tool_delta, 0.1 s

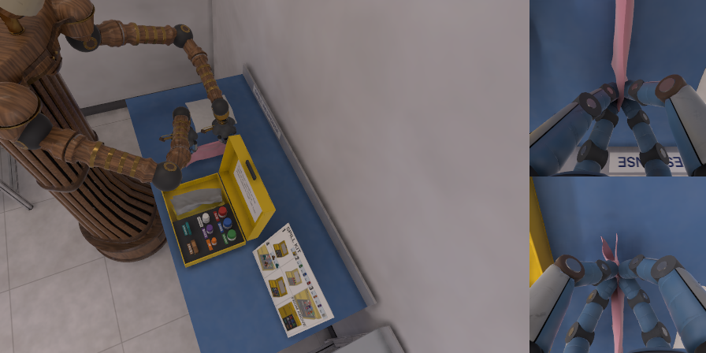R -258 1444 956, -3 100 -2, 37 3 93, 7, tips 0 -13 177, 14 1 177, 2 14 177, -12 -1 177. L -49 1441 1042, 11 99 5, -93 9 37, 8, tips 0 19 178, 9 2 183, 0 -9 183, -13 5 181. Base. Camera 2392, 10 86 49, 99 -11 0

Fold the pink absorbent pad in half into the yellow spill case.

R518482499501500500493t500502499i495499498m498495497r505501498 L518518496500500500492t500494497i484498491m499516492r513495493 B500500500
